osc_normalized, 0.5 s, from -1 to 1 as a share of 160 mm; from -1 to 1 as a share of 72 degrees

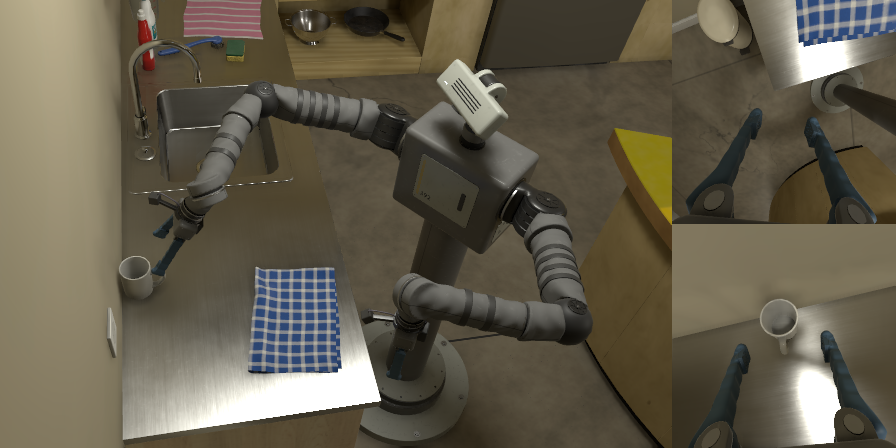R 700 -459 146, 41 -33 -85, -66 -75 -3, 112. L 536 187 162, 0 0 -100, -90 -43 0, 68. Camera 1343 523 1567, -55 -38 -75, -64 76 8

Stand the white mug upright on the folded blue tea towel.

[0.006, -0.006, -0.001, 0.000, 0.000, 0.008, -0.80, 0.000, 0.002, 0.004, 0.003, 0.002, 0.000, -0.15]
